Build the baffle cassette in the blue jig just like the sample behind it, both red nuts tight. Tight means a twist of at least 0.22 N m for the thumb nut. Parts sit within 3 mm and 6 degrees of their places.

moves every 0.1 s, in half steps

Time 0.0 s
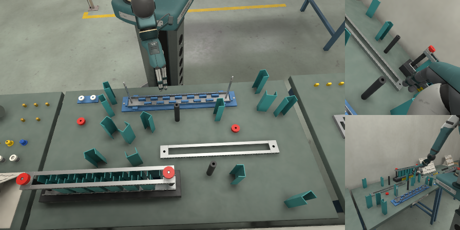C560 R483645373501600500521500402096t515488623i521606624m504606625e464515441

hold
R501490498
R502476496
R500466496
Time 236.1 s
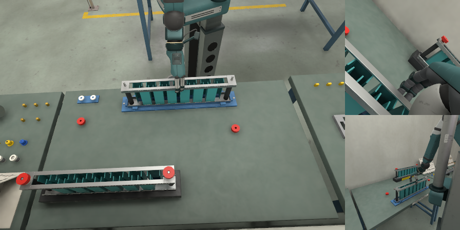C560 R500661376495600501504502400046t516515624i524577625m506577625e498527439

hold
R502496501
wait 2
R499500502t501516498i500492499m500491498
Rt500506500i500497500m500497500
Rt500499500i500501500m500501500
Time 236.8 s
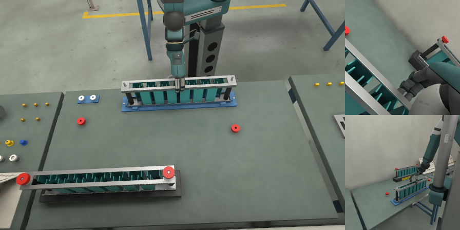C560 R500661376495600501504501400047t516515625i524577626m506577626e498527439

Rt500497500i500503500m500503500
Rt500495500i500505500m500505500
Rt500492500i500509500m500509500
Rt500495500i500507500m500507500
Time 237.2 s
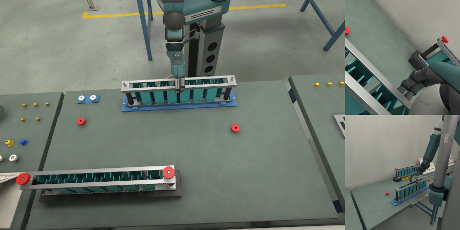C560 R500661376495600501504501400055t516511625i524581626m506581626e498527439

Ri500504500
Rm500501500
Ri500499500
Rm500499500
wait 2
R498474499t500511500i500489500m500488500
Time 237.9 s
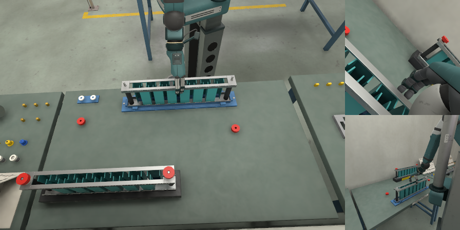C560 R500661376495600502504502400063t516507625i524586626m506586626e498527439

R496450500500502500500
R479446504500506500500t499511500i500489500m500487500
R456458505500512500500t499509500i500494500m500494500
R425474503500520500500t500503500i500496500
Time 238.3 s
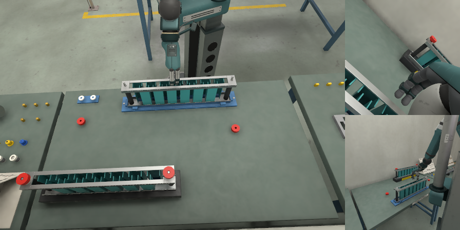C560 R494651377496600501498501400037t515520625i524573626m506572626e497522447

R401488504501526498500t500503500
R388496509501530498500t500502499i500497499m500498499
R383498509498532499500t500502500i500499500m500499500
R381500510498530499500t500501500
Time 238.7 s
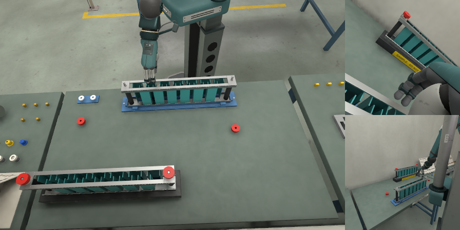C560 R472650378498600502477501403033t515523624i524570625m506571626e490521449

R378502511500530500500
R376500511500530500500
R378500511498528499500
R378500511497528501500
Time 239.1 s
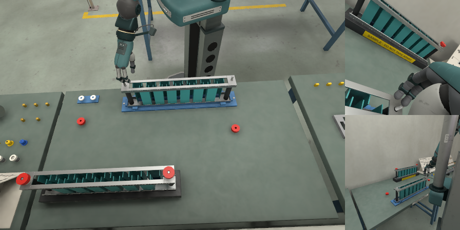C560 R449650379499600502457501410033t515523625i524571626m506571626e481523449

R378502511497526501500
R378504511500526500500
R379510514500524500500
R382520513497524501500
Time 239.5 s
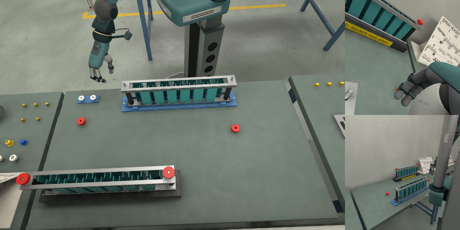C560 R425652381500600501442501419033t515523625i524571626m506571626e471527448

R384530512497522501500
R391546511499520502500
R402562511499516502500
R420580510499514502500
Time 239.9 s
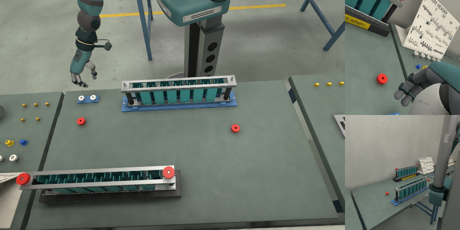C560 R405662382500600501432500427033t515523625i524571626m506571626e459536444

R440592507499510502500
R465586505499506502500
R483568504
R495538502
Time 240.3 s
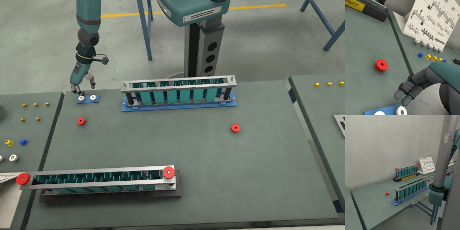C560 R399678383500600500429500429033t515523625i524571626m506571626e449549439

hold
hold
R500500500500500500500
hold
R500504500
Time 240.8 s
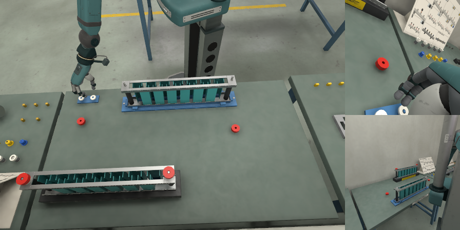C560 R398678383500600500429500429033t515523625i524571626m506571626e449550438

R502524501
R502546501
R500556500
R500550500
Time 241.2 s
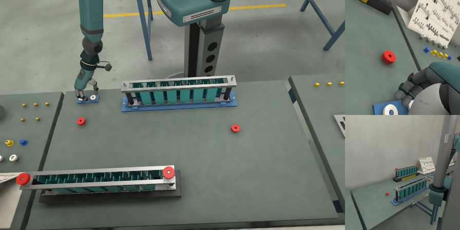C560 R399686383500600500429500429033t515523625i524571626m506571626e446556436

R502528501
R501510503
hold
Rt500505500i500494500m500494500
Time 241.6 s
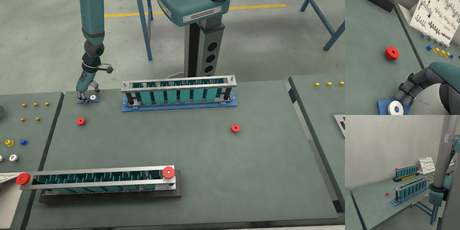C560 R399690383500600500429500429033t515523625i524571626m506571626e445559435

hold
Rt500505500i500494500m500494500
Rt500505500i500494500m500494500
Rt500505500i500494500m500494500
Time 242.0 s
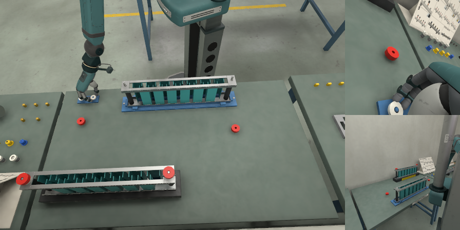C560 R399690383500600500429500429020t515528625i524563626m506563626e445559435

Rt500500499i500498500m500496500
Rt500505499i499497499m500498499
Rt501509497i499496498m500497497
R502498501
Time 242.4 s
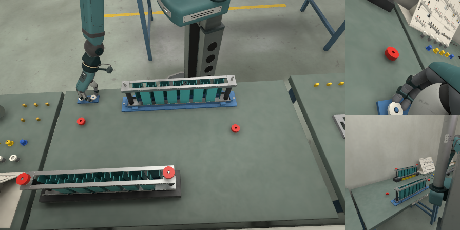C560 R399690383500600500429500429019t515528624i524563626m506562625e445559435

R500490500t501510498i499495499m500495498
R500478500i499494499
R500468500
R500464500t500507498m500496499
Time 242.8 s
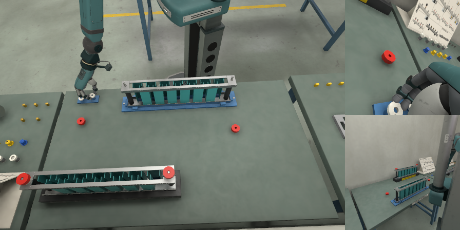C560 R399685383500600500429500429018t515529625i524562626m507561625e446556436

R500464500t500506498i499496498m500497499
R500470500
R500480500t501508499i499496499
hold
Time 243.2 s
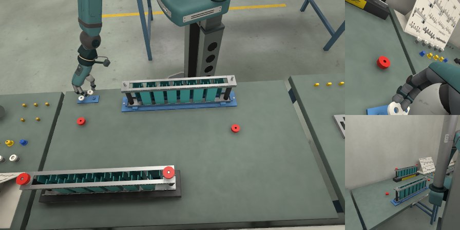C560 R399680383500600500429500429019t515528624i524562625m507561626e448551438

hold
hold
hold
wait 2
R498502499
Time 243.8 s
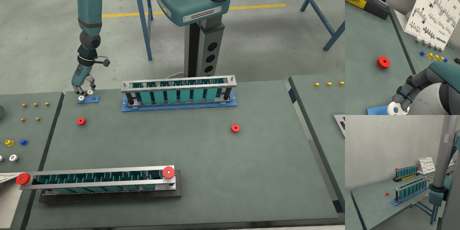C560 R399680383500600500429500429018t515528625i524562626m507561626e448551438

hold
R500500500
hold
hold
R504478500
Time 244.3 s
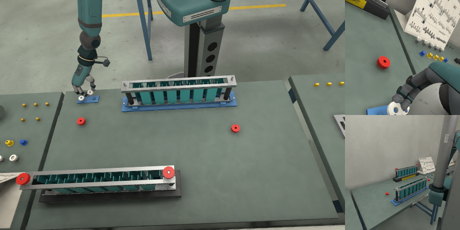C560 R399680383500600500429500429018t515528625i524562626m507561626e448551438

R512452498
R531432498500496500500
R553426498500492500500
R572430498501490498500
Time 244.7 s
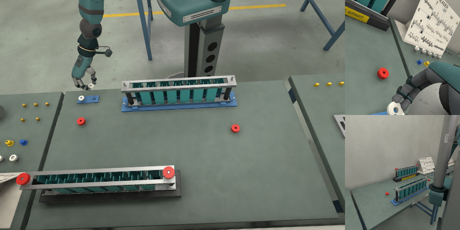C560 R406666383500600500432499427018t515528625i524562626m507561626e455541441

R588436496501486498500t500509497
R602448495501484498500i499495498
R609458494501482498500t500510497i499494498
R612466493501482498500t500509498
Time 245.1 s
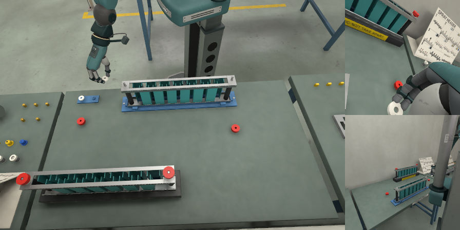C560 R424656383500600500439500421018t515529624i524562626m507561626e467530446

R612470491501480498500
R616474493501478498500t501509498
R618478493501476498500
R621482492501476498500
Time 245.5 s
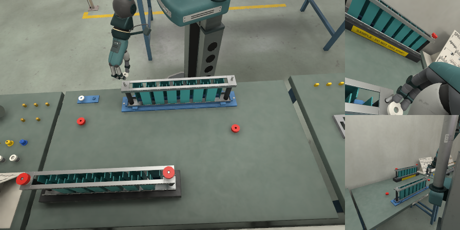C560 R449650382500600500454500411018t515529624i524562626m507561626e479523450

R621484492501474498500
R621486492501474498500
R621488492501474498500
R621490492499472497500
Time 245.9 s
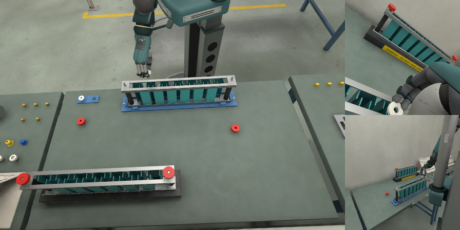C560 R472647381501600500471501404018t515529624i524562626m507561626e488520453

R623492491499472497500
R623492491501470498500
R625494492501470498500
R624494494501470498500
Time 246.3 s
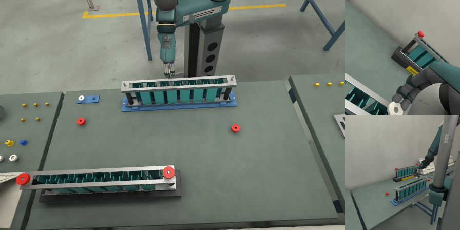C560 R493646379501600501489501401018t515529624i524562626m507561626e496518454

R624496494501470498500
R624496494501472498500
R624498494501472498500
R626498495501472498500
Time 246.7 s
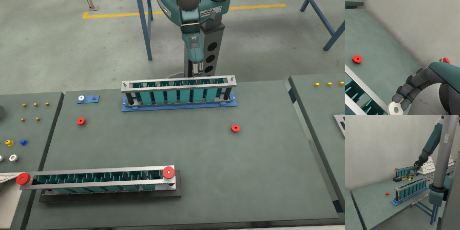C560 R516645378501600501509501400018t515529624i524562626m507561626e504518454

R625500496501472498500
R623500496499474497500
R619500496499476497500
R607500498501478498500
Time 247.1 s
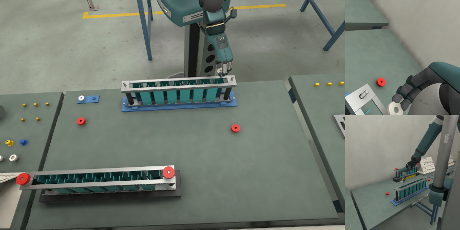C560 R542645377502600502530501405018t515529624i524562626m507561626e511520452

R588502498501482498500
R561506500501488498500
R537510500
R517508501t501507498i500496499m499498499
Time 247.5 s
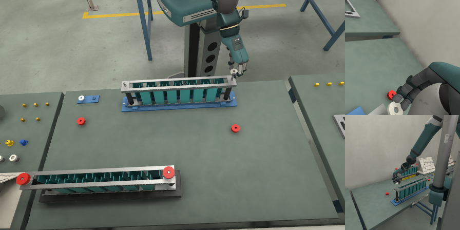C560 R552646377502600503536502407018t515529624i524562626m507561626e517522450

R508504501498498499500
hold
Rt501507499
R500502500
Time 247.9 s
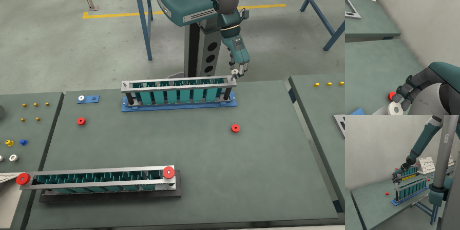C560 R553647377502600502537501407018t515529624i525562626m506562626e517523449

R499512502
R498524504501502498500
R498530504
R499526502
